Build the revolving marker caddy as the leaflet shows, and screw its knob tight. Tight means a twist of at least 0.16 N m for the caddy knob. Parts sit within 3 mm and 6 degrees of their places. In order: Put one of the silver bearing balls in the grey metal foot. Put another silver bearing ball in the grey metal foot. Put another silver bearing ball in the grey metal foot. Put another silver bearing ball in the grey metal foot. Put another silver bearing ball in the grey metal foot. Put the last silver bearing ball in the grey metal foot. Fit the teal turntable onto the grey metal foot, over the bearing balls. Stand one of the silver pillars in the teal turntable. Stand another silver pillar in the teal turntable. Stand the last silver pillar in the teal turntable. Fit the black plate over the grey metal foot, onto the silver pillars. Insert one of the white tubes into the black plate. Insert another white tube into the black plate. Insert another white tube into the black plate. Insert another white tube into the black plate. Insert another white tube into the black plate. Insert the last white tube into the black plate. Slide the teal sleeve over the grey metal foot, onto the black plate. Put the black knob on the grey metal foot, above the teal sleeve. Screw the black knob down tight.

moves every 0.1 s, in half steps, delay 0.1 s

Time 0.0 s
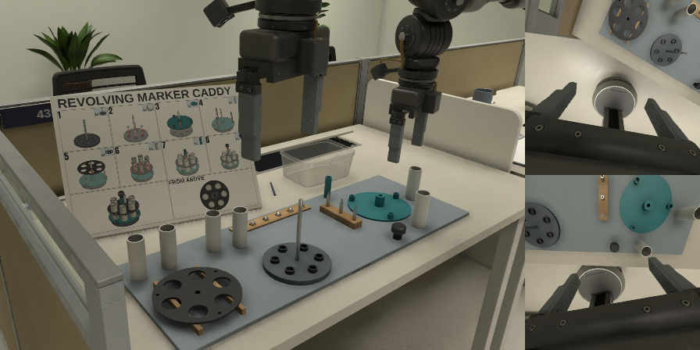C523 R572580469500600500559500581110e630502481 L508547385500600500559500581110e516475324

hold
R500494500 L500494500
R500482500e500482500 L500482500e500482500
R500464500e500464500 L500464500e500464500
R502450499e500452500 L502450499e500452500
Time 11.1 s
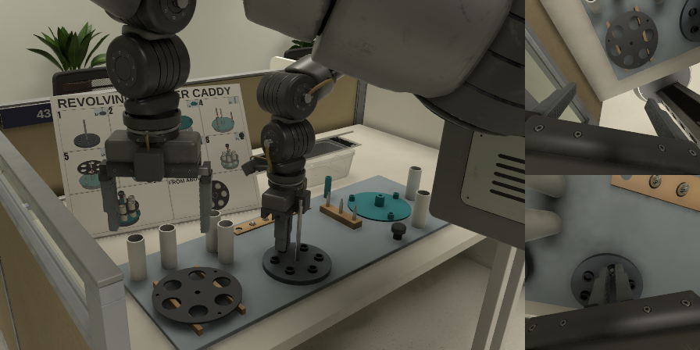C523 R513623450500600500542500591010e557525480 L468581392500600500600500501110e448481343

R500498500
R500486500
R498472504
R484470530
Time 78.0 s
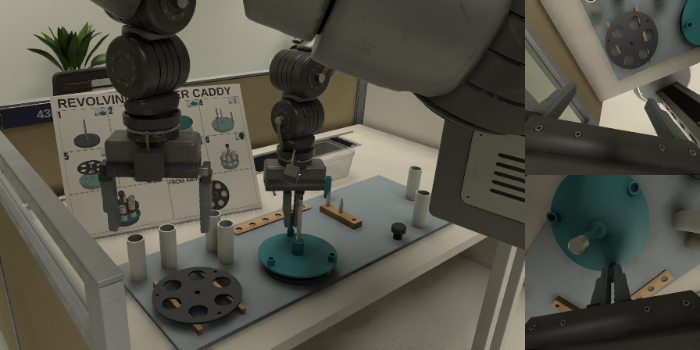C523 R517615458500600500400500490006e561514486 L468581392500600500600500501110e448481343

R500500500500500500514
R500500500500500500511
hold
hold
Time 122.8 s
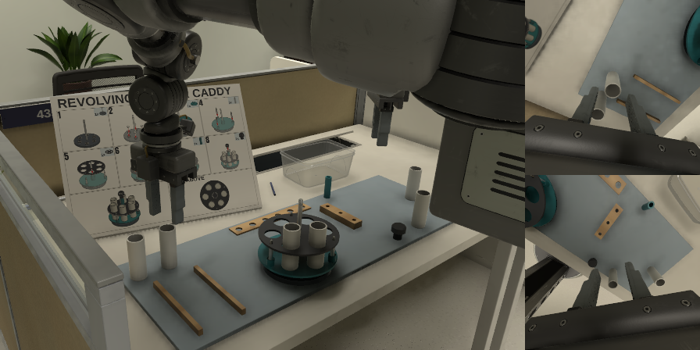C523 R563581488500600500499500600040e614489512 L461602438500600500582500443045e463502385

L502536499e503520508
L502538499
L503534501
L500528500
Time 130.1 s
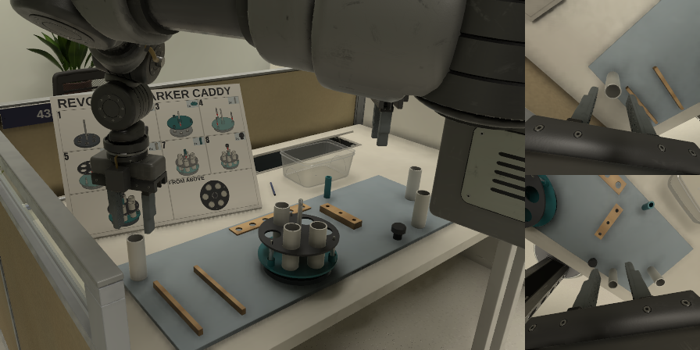C523 R563581488500600500499500600040e614489512 L449604429500600500597500475046e456504375

L499538498
L499534498e503520505
Re499496498 L502528499503500501500e501512502
L500514500
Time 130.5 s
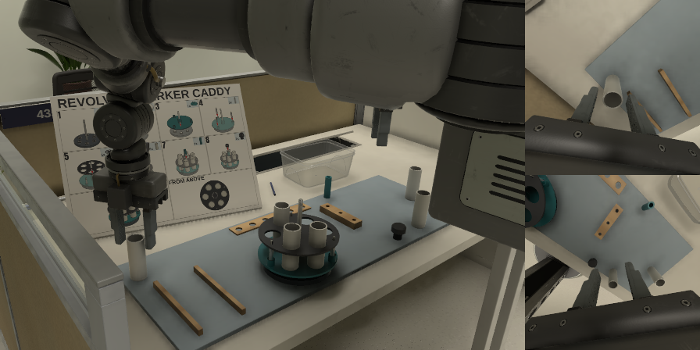C523 R563581488500600500499500600040e614490512 L449611429500600500597500475046e457509377

L500504500
hold
L500500500500500500478
hold
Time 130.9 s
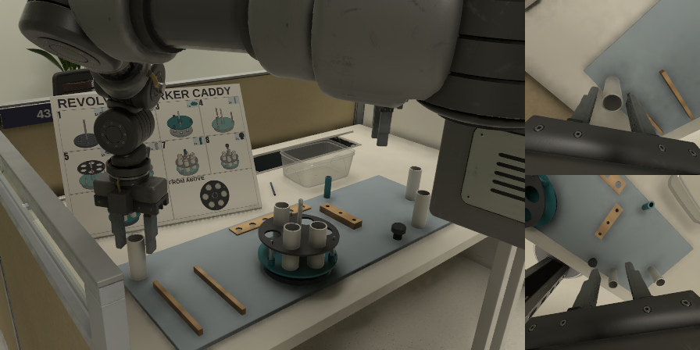C523 R563581488500600500499500600040e614489512 L449612429500600501597500475046e457510376

hold
hold
L500498500500500500492
hold
L500496500
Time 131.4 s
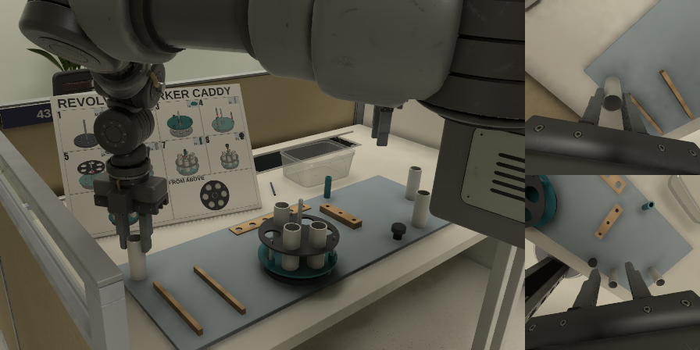C523 R563581488500600500499500600040e614489512 L449612429500600501597500475029e457510376

L502486499
L506468501
L522444505
L543426507
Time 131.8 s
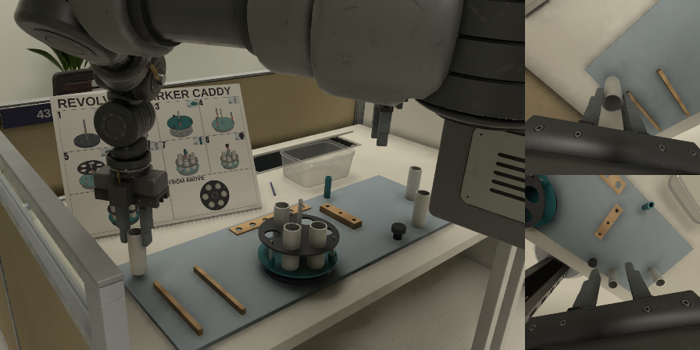C523 R563581488500600500499500600040e614489512 L450608429500600501597500475029e457508376

L562418510
L575424513
L589442516
L599462519e523474531
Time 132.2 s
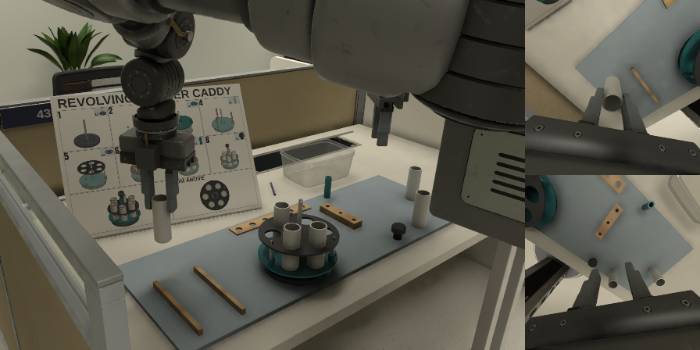C523 R563581488500600500499500600040e614489512 L463592431500600501597501475029e457498375

L604482520e529486541
L609494520e531496544
L608500518e536502548
L606500519
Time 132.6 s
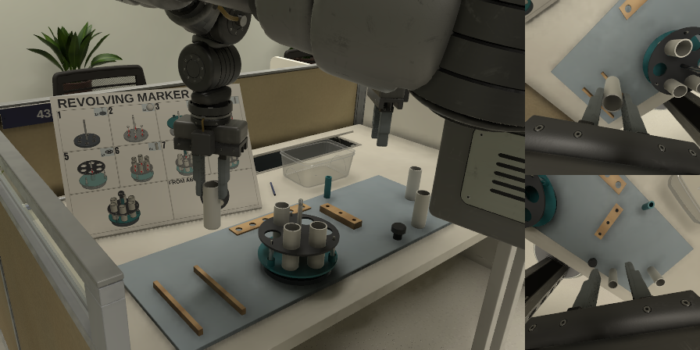C523 R563581488500600499499501600040e614489512 L484589435500600501597500475029e462495382

L603506518
L595512517
L573518512
L546518508
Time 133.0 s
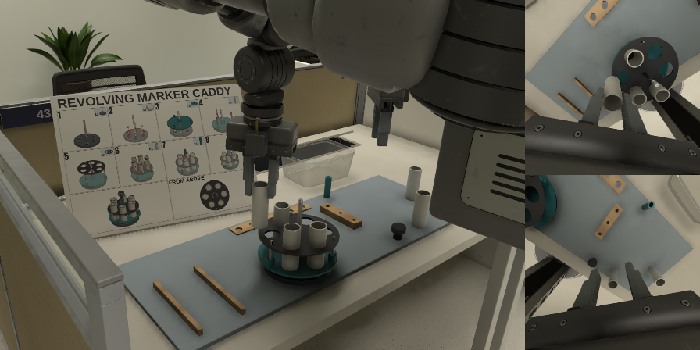C523 R563581488500600500499500600040e614489512 L505591439500600500597500475029e472497395

L521512503
hold
hold
hold
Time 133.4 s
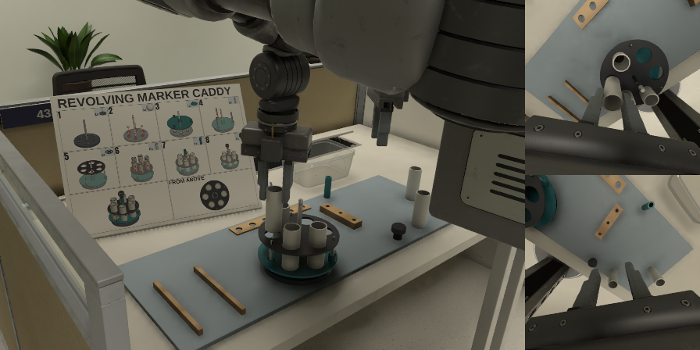C523 R563581488500600500499500600040e614489512 L508592440500600500597500475029e473499396

R515500497500498500500 L500506500
R533500492500496500503 L500512500
R561504486500494500500 L500518500
R582510482500492500505 L502520499
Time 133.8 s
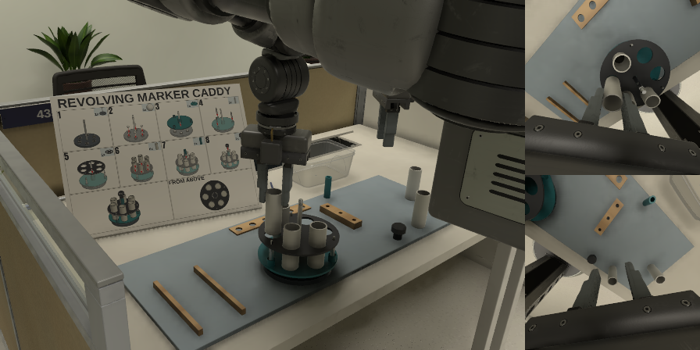C523 R567581487500600500497500600040e616489512 L508594440500600500597500475029e473500396

R591532481500492500500 L502532499
R583554481500492500500 L500542500
R565578486e535552506 L498542501
R539584491500496500500e518558505 L500534500
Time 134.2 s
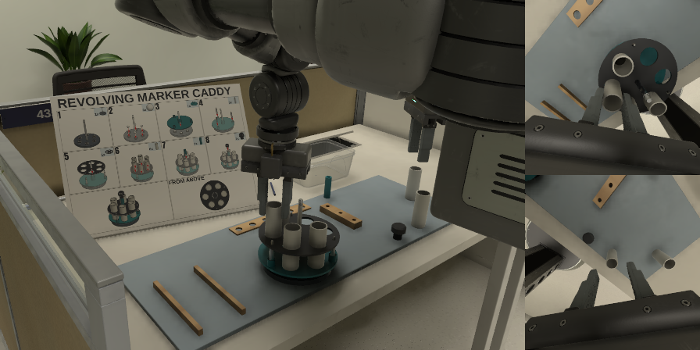C523 R585589484500600500492500600045e629495514 L508601440500600500597500475029e474505397

R523570495e507552503 L497524499
R514546496e506538501 L499516498
R508522497e503516501 L500506500e502498503
L502502499500500500515
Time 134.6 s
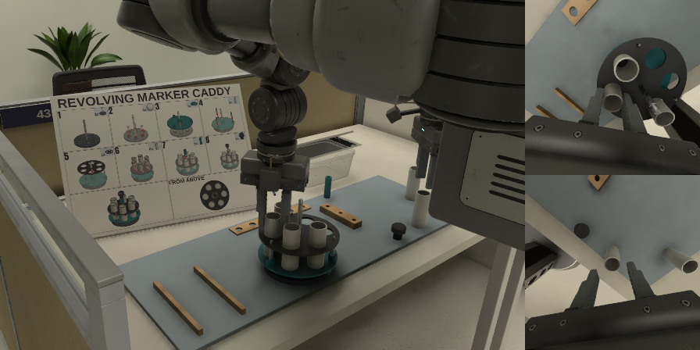C523 R589602483500600500490500600045e632505515 L508606440500600500597500475029e474508397

L500500500500500500508
hold
hold
hold
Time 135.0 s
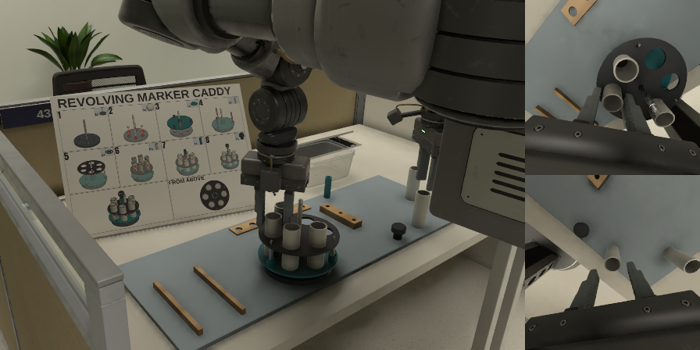C523 R589602483500600500491500600045e632505515 L508606440500600500597500475037e474508398

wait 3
L499498498
L499486498
L502468499
L502440499
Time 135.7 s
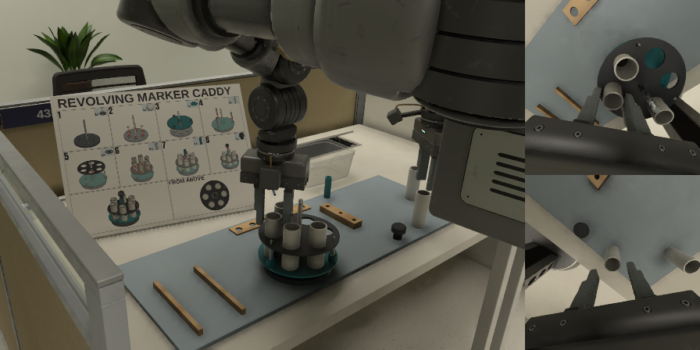C523 R589602483500600500491500600045e632505515 L508604440500600500597500475037e474507397

L498416497
L487406484500496500500e484426475
L474410467500494500504e480410463
L455438446498492501500e464428445
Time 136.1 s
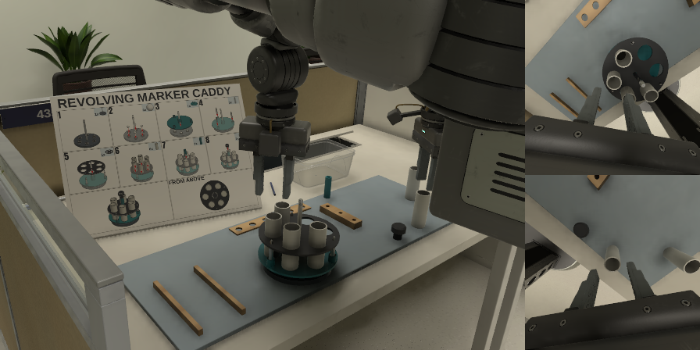C523 R589602483500600500491500600045e632505515 L507587438500600501597500477037e472496395

R500498500 L439466430497490499500e449460430
L433488420499488498497e439486418
L430496419500486500500e441494414
L432500418500486500500e447498413
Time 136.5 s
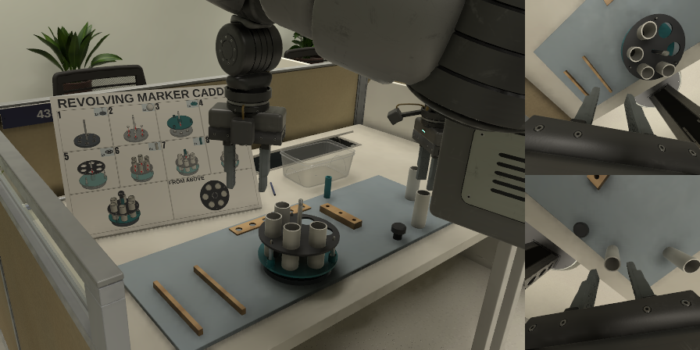C523 R589602483500600500491500600045e632505515 L495581424500600501599500484038e463486381

L431500416498486501500e450500409
L434500419500488500500e455502405
L433500420499488498500e461502404
L433500420499488498500e470498403
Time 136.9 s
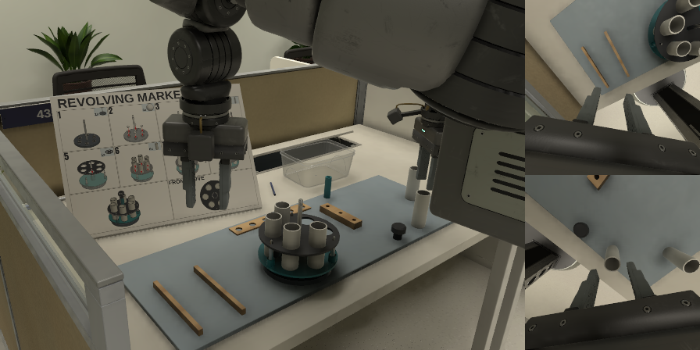C523 R589602483500600500491500600045e632505515 L479581405500600501600500494038e450486357

L439500425498488501505e475504411
L453500443498490501500e483504430
L470500465
L486500483500498500497
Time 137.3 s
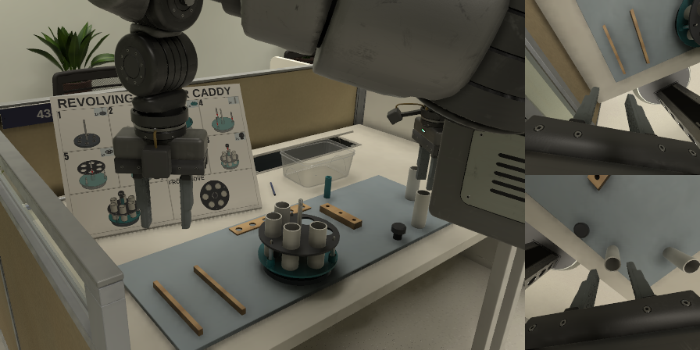C523 R589602483500600500491500600045e632505515 L469581393500600500600500501043e447487344

hold
hold
hold
hold
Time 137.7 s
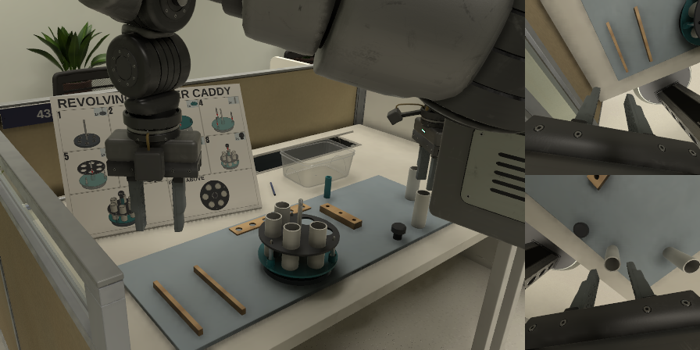C523 R589602483500600500491500600045e632505515 L468581392500600500600500501040e446487341

hold
R498512501
R497526499
R497536499
R497536499
R500534500
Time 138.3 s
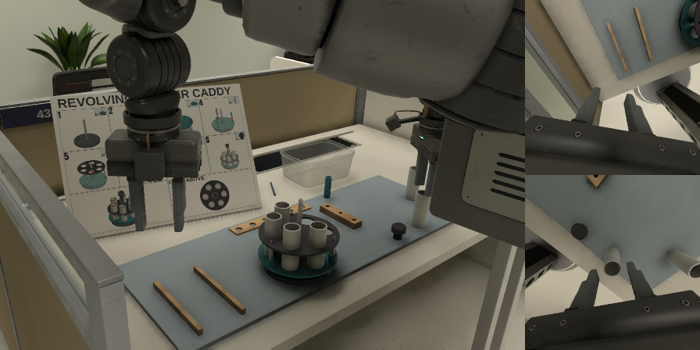C523 R589606483500600500490500600045e631508515 L468581392500600500600500501040e446487341

R502528499
R500516500
hold
hold
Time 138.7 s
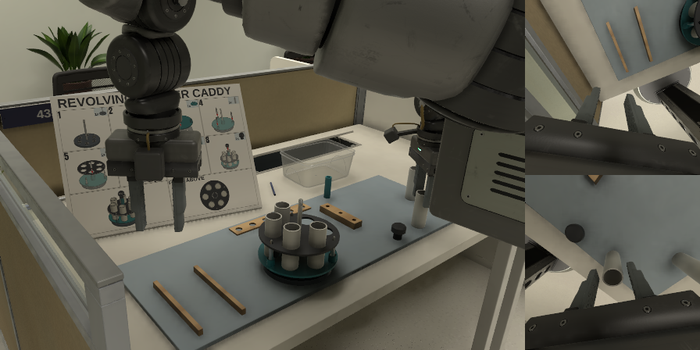C523 R589612483500600500491500600045e631512515 L468581392500600500600500501040e446487341

R500498500500500500479
hold
hold
hold
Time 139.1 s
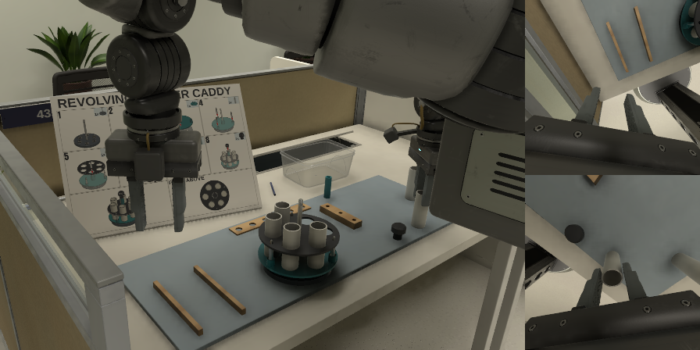C523 R589612483500600500491500600029e631512515 L468581392500600500600500501040e446487341

R500500500500500500492
hold
R500498500
R499486498
R495468496
R476446489
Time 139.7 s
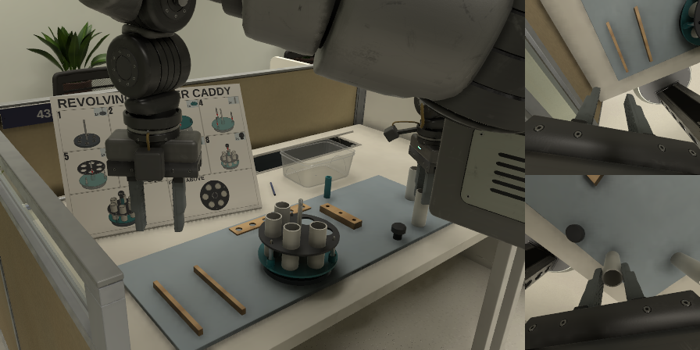C523 R588609483500600500491500600029e631510515 L468581392500600500600500501040e446487341

R457430478
R438424471e425440495
R430428467e413436488
R419442465
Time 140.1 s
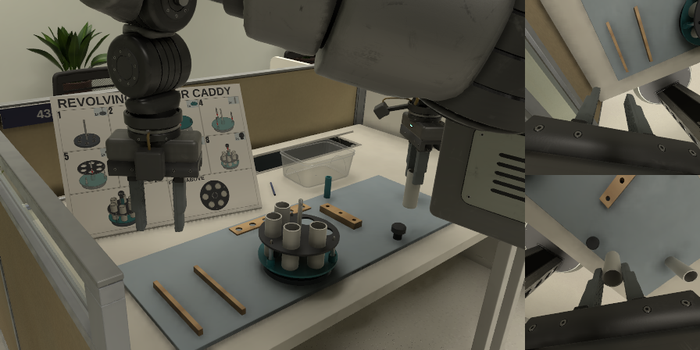C523 R579597478500600500491500600029e622503515 L469581392500600500600500501040e446487341

R411458460
R407478456
R403490454
R403498454
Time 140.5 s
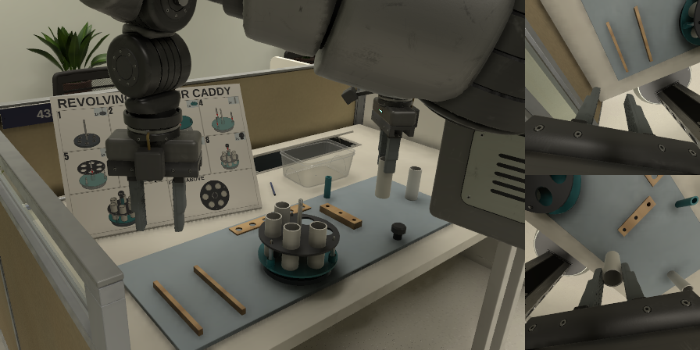C523 R561589470500600500491500600029e602495510 L469581392500600500600500501040e446487341

R404500456e404496456
R404500456
R402500457
R405506457
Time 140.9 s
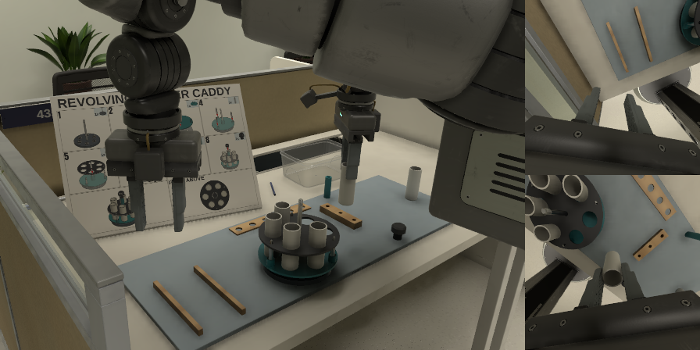C523 R541589461501600500491500600029e582494501 L468581392500600500600500501040e446487341

R411512460
R434518469
R461518480
R483512492
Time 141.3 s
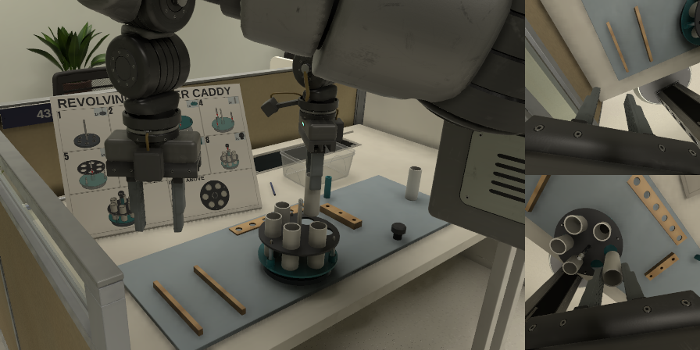C523 R525592453501600500491500600029e567497491 L468581392500600500600500501040e446487341

hold
hold
hold
R501504502
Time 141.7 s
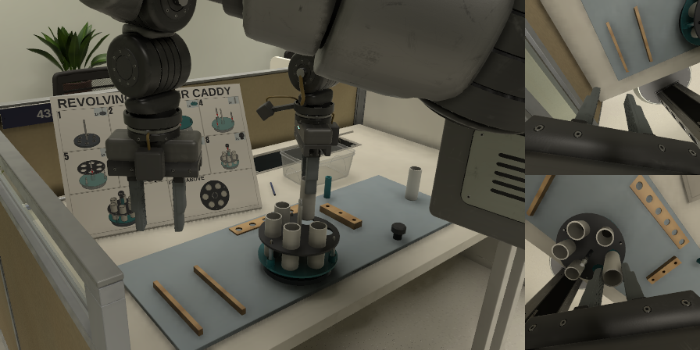C523 R524593453500600500491500600029e565499490 L469581392500600500600500501040e446487341

R503510501
R503516501
R501522502
R500532500e495516496
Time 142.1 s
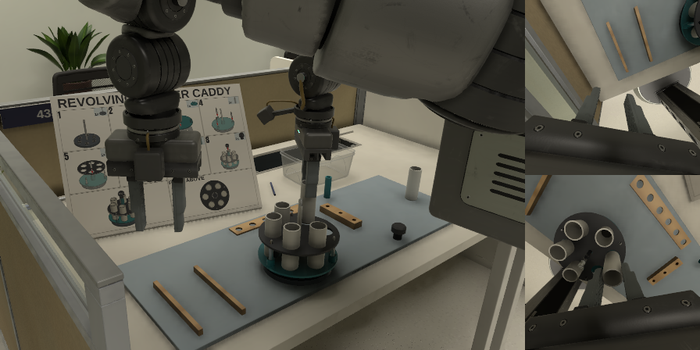C523 R524595453500600500491500600029e565500490 L468581392500600500600500501040e446487341

R502542499
R502540499
R500532500
R500524500
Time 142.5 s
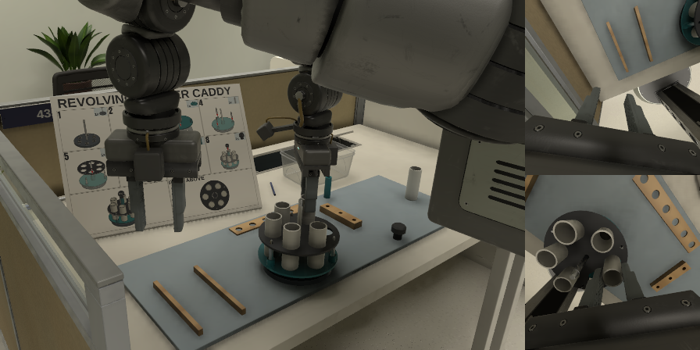C523 R524603453500600500491500600029e564505489 L468581392500600500600500501040e447487340

R500516500
R500508500
R500502500500500500515
R500500500500500500508
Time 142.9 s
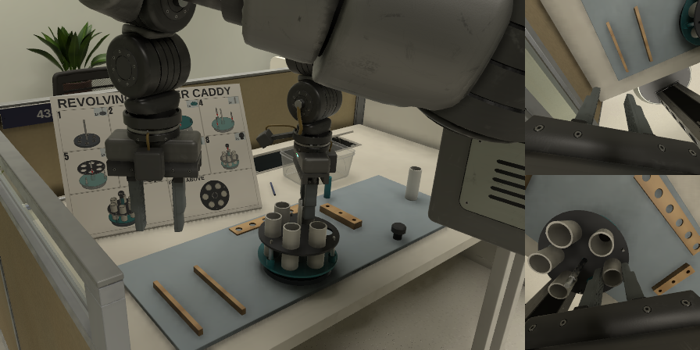C523 R524606453500600500491500600029e564508489 L468581392500600500600500501040e447487341

hold
hold
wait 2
R502498499
R502484499
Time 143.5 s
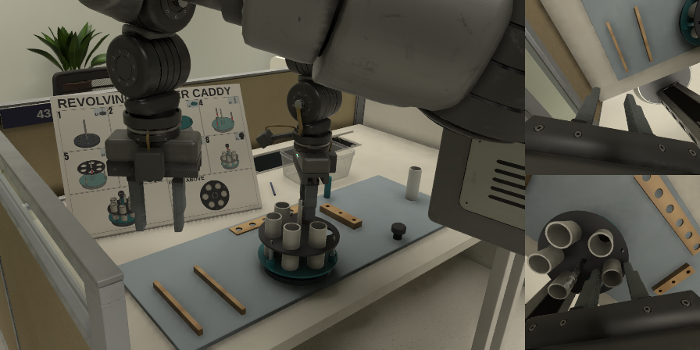C523 R524606453500600500491500600037e564508489 L468581392500600500600500501040e447487341

R501464502
R503432505500498500500
R512410511500496500504
R533412528502492499500e542426527
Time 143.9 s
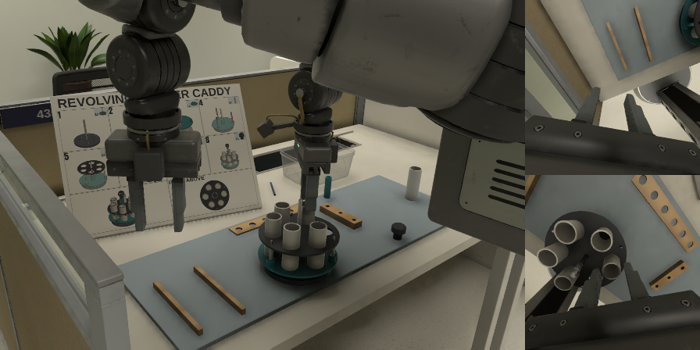C523 R524599453500600500490500600037e565503490 L468581392500600500600500501040e447487341

R556432549500488500500e562440540
R574464566500486500500e580466553
R584488577499484498500e592484557
R585500578499482498500
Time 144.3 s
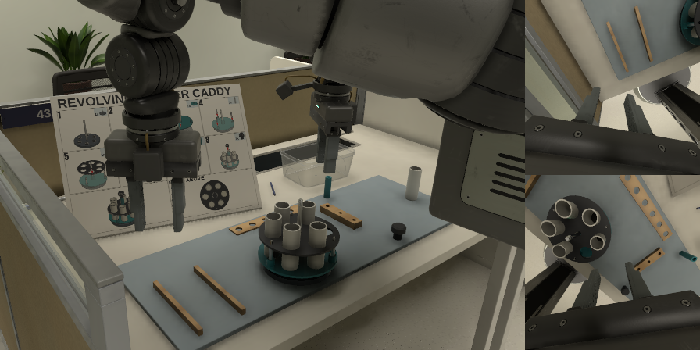C523 R534584462499600500483499599041e577491498 L468581392500600500600500501040e446487341

R584498577500482500500
R586498575502482499500
R584498577502482499505
R584500577500482500500e607498528
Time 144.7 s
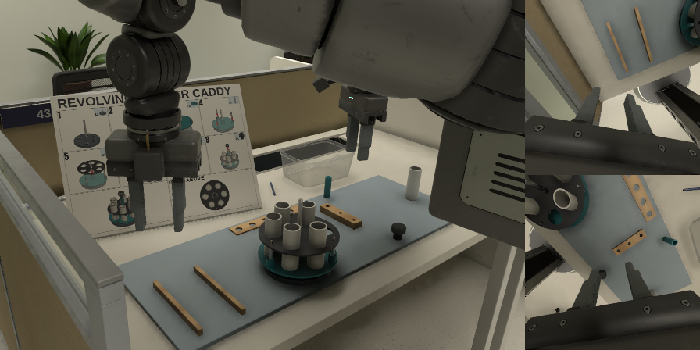C523 R552584478500600500470500595041e598490508 L468581392500600500600500501040e446487341

R584502577500482500503e607498521
R584500577500482500500e607498513
R584500577500482500500
R583498575500482500500
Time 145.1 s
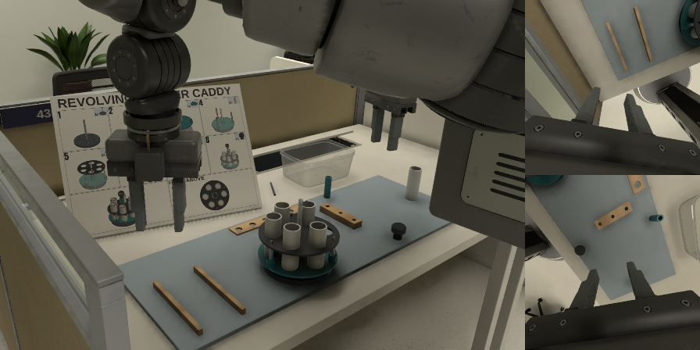C523 R569584494500600500458500591044e621490513 L468581392500600500600500501040e446487341

R586502575502482499500
R583512575502484499500
R578530571502484499500
R556558552502488499505
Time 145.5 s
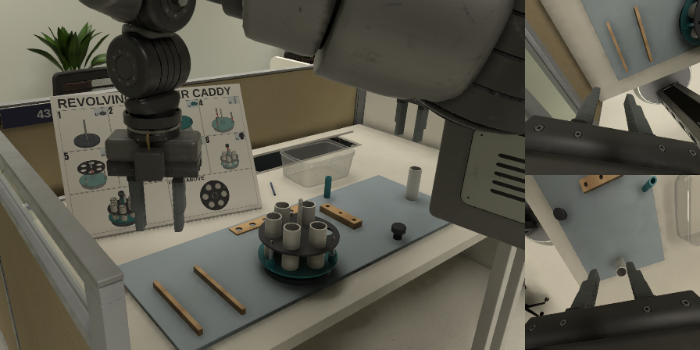C523 R586585509499600500447500585044e642493513 L469581392500600500600500501040e446487341

R536582534500492500500e513538501
R516574513e499540503
R505552504502498499497e495538503
R500526500
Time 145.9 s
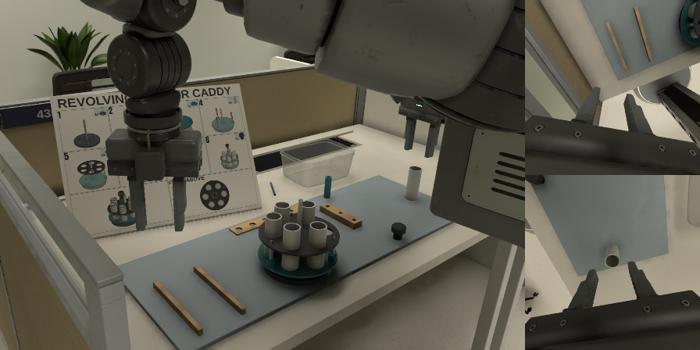C523 R595600517500600500442500581049e648503513 L468581392500600500600500501040e446487341

hold
hold
hold
hold
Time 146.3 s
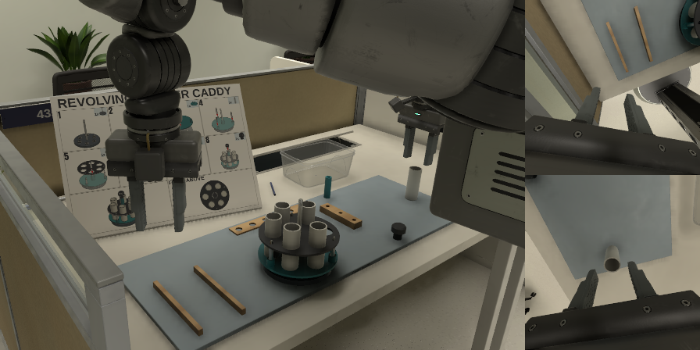C523 R595602517500600501441500581049e647503513 L469581392500600500600500501040e446487341

hold
hold
R499512498
R499524498
R500536500
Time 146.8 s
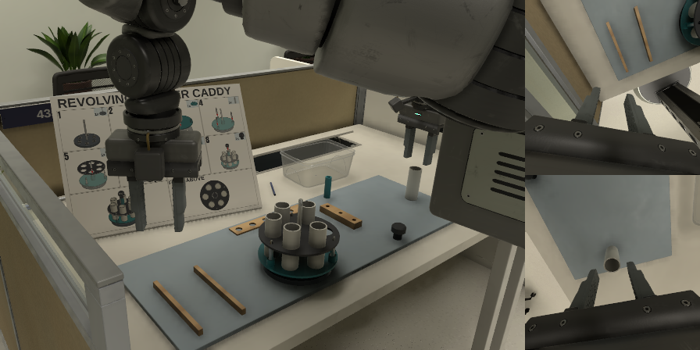C523 R595603517500600501441500581046e647504513 L469581392500600500600500501040e446487341

R500538500
R500534500
R499526498
R502516499
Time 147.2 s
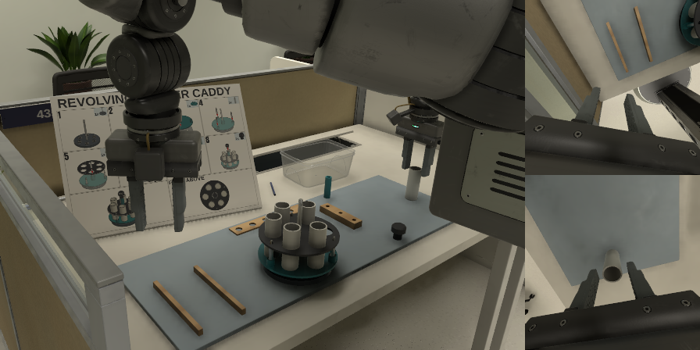C523 R594610517500600500442500581046e645508514 L468581392500600500600500501040e446487341

hold
R500500500
R500498500498500501478
hold
